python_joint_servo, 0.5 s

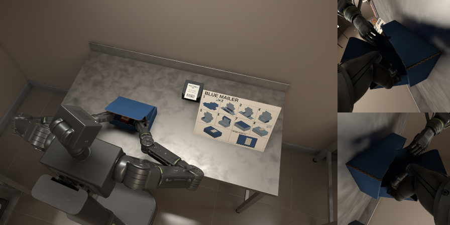R joints 31 45 -80 120 -33 -39 5, 455 -49 104, 93 -5 -37, 5 100 1, 0, tips 13 26 103, 17 35 103, 4 36 103, -10 49 100, -23 73 92. L joints 17 62 -66 124 -45 -31 18, 444 163 103, 92 14 -37, -15 99 -1, 0, tips 13 -25 103, 17 -34 102, 4 -36 103, -10 -47 100, -23 -54 92. Torso joints 782. Base. Camera -162 -439 1444, 46 19 -87, 37 -93 0
right.servo_j([0.548, 0.791, -1.389, 2.097, -0.580, -0.675, 0.081])
right.gripper.move(0.000)
right.move_thumb(0.013, 0.026, 0.103)
right.move_index(0.017, 0.035, 0.103)
right.move_middle(0.004, 0.036, 0.103)
right.move_ring(-0.010, 0.049, 0.100)
right.move_little(-0.023, 0.073, 0.092)
left.servo_j([0.295, 1.081, -1.147, 2.168, -0.778, -0.538, 0.310])
left.gripper.move(0.000)
left.move_thumb(0.013, -0.025, 0.103)
left.move_index(0.017, -0.034, 0.102)
left.move_middle(0.004, -0.036, 0.103)
left.move_ring(-0.010, -0.047, 0.100)
left.move_little(-0.023, -0.054, 0.092)
torso.move(0.782)
base.move(0.000, 0.000, 0.000)

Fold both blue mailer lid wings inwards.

right.servo_j([0.509, 0.793, -1.380, 2.059, -0.679, -0.628, 0.123])
right.move_thumb(0.019, 0.056, 0.088)
right.move_index(0.014, 0.016, 0.090)
right.move_middle(0.005, 0.024, 0.095)
right.move_little(-0.023, 0.073, 0.093)
left.servo_j([0.271, 1.076, -1.152, 2.129, -0.914, -0.515, 0.395])
left.move_thumb(0.018, -0.054, 0.089)
left.move_index(0.014, -0.014, 0.087)
left.move_middle(0.005, -0.026, 0.097)
left.move_ring(-0.010, -0.045, 0.100)
left.move_little(-0.023, -0.052, 0.091)
torso.move(0.781)
